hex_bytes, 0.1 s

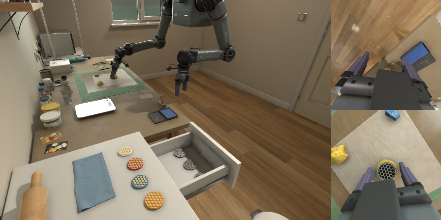R -449 538 1530, -41 91 0, -1 0 100, 75. L 99 470 1040, -4 100 -1, -49 -3 -87, 94. Base. Camera 572, 0 50 86, 100 -1 0

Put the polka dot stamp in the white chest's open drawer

8008008008008008007B8800800800800800800000800800800
